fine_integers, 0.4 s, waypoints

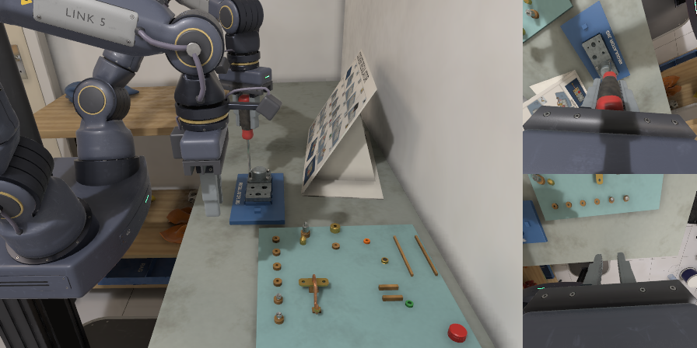R 406 -276 1047, 0 0 -100, 1 -100 0, 24. L 436 76 1037, 0 0 -100, -85 53 0, 29. Base. Camera 498 -761 1350, -4 88 -47, 100 2 -4
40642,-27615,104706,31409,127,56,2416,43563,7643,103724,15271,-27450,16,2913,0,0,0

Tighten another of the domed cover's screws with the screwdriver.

40638,-27621,104703,31413,126,60,2416,43393,7693,103740,26282,-17215,0,140,-5,4,0
